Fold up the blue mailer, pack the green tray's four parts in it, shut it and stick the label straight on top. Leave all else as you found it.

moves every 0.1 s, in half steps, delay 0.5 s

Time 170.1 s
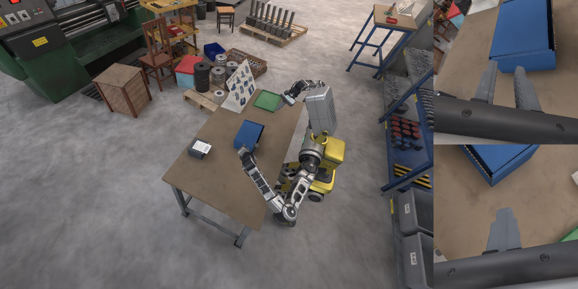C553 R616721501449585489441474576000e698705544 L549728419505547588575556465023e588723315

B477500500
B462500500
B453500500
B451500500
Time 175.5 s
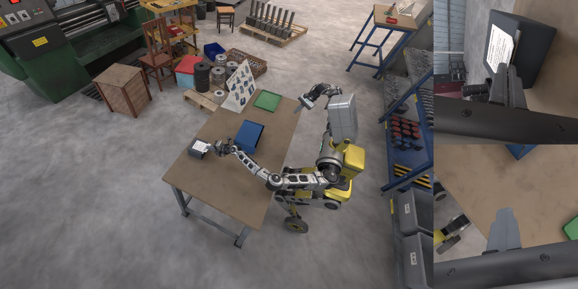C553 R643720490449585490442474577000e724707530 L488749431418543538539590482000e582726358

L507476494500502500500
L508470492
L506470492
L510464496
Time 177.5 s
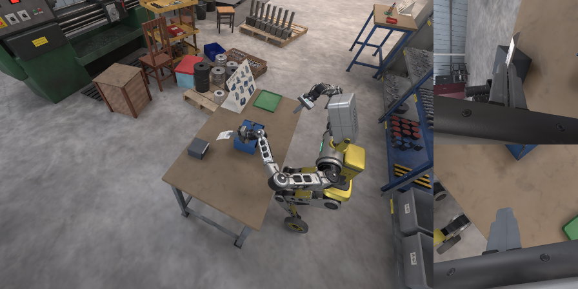C553 R643720490449585490442474577000e725706530 L528728445418543538539590481000e584714353

L590502549
L590500549
L583500544
L552502526
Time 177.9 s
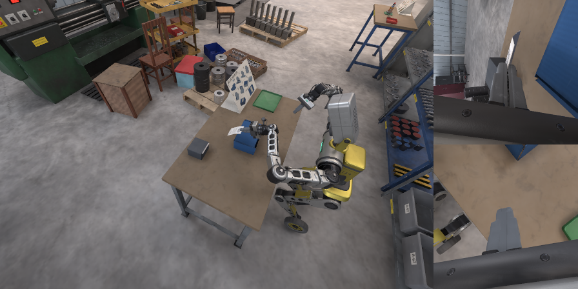C553 R643720490449585490442474577000e725706530 L547728456418543538539590482000e583712362

L516502509
hold
hold
L503526503e500506504
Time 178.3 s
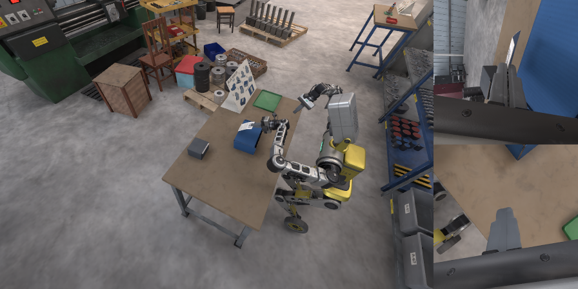C553 R643720490449585490442474577000e725706530 L567728467418544538540590482000e585710377

L506550507499500502500e501514509
L509554504
L512546497
L512540492
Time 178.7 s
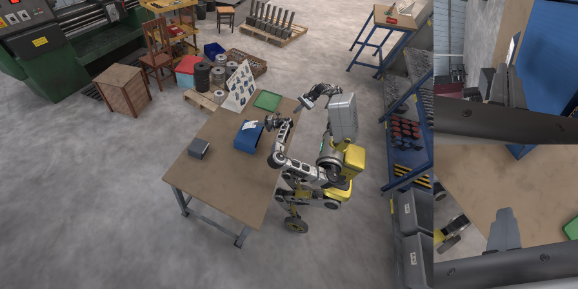C553 R643720490449585490442474577000e725706530 L571729469418544538540590482000e587709383

L511540494
L508538497
L507536499
L503522499
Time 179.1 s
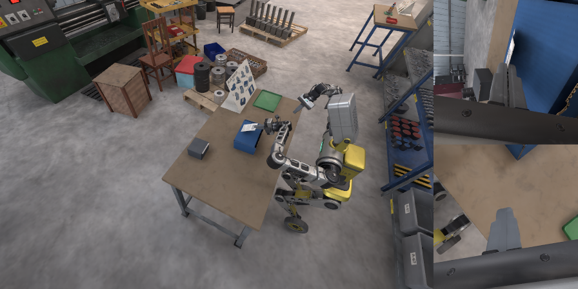C553 R643720490449585490442474577000e725706530 L573738470418543537539590482000e587712384

L502508501498500499514
L502500501498500499509
hold
hold
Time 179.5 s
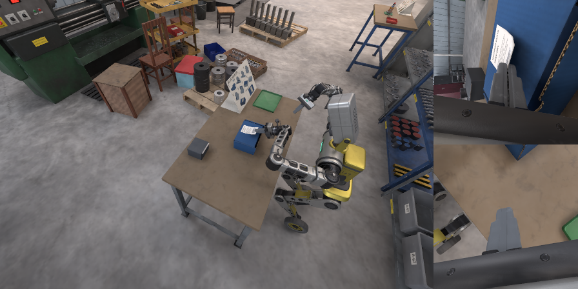C553 R643720490449585490442474577000e725706530 L575747469418543538539590482000e586717385

hold
hold
L503502499
L511498494
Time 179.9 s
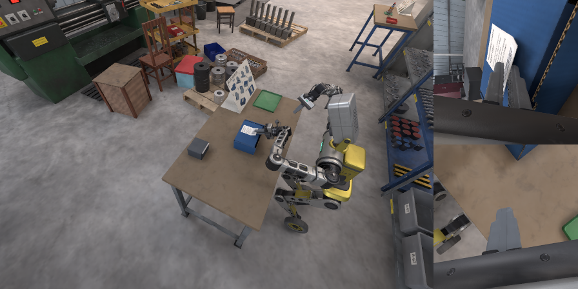C553 R643720490449585490442474577000e725706530 L575748469418543537539590482007e586718385

L522492490
L524488489
L521488492
L513492495
hold
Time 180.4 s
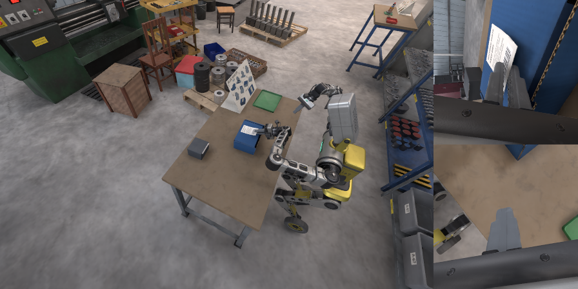C553 R643720490449585490442474577000e725706530 L576748469418543537539590482007e586718385

hold
hold
L486504507493500486492
L472506514488500473500
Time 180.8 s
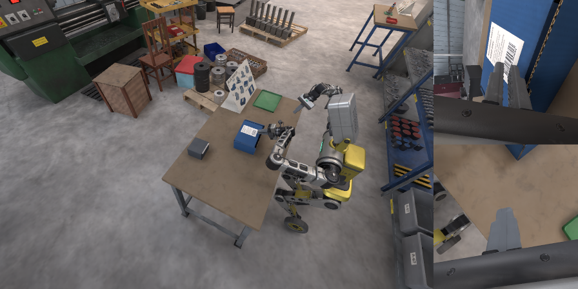C553 R643720490449585490442474577000e725706530 L581746466418544537539590481008e586717385

L465508516485500468500
L470508515485502468500
L483510510492502479500e500496500
L494514504
L500516500
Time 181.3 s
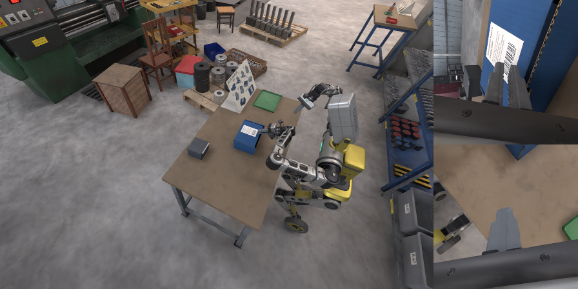C553 R643720490449585490442474577000e725706530 L580746467420548536543588479000e587717385

L500518500
hold
L500510500
L500498500
